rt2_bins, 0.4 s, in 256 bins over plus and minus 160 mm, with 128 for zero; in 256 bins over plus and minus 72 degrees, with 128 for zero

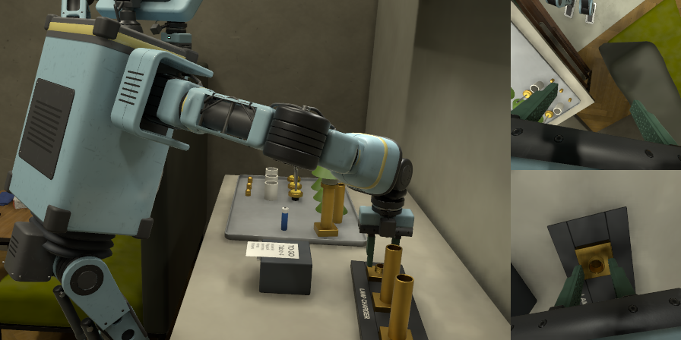R 378 -578 877, 0 -1 -100, 70 -72 1, 38. L 353 249 1213, 0 0 -100, 0 100 0, 110. Base. Camera -516 -1195 1382, 62 73 -28, 77 -63 4

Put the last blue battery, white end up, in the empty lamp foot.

0 127 131 181 128 129 128 168 128 128 128 128 128 128 0 128 128 128
